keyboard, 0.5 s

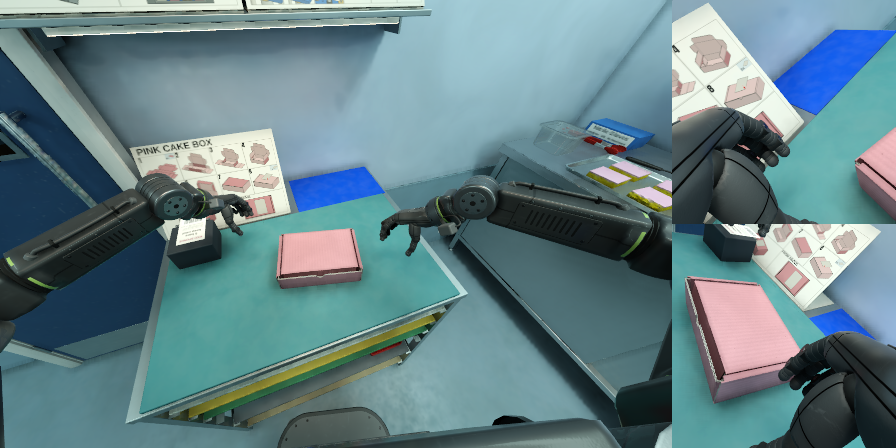R 147 428 343, -18 97 -19, -73 0 68, 58, tips 13 4 105, 18 75 105, 3 75 105, -11 75 102, -23 77 91. L -245 428 417, 31 95 -2, -6 0 -100, 58, tips 13 -4 104, 18 -75 106, 3 -74 105, -11 -75 102, -23 -77 91. Base. Head -5 46. Camera 1452, 0 72 69, 100 0 0

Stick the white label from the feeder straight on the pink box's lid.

L> a66 r2 w28 k3 q7 z8 thumb 0 4 0 index 0 -4 0 middle 0 -4 0 ring 0 -4 0 little 0 -3 -1
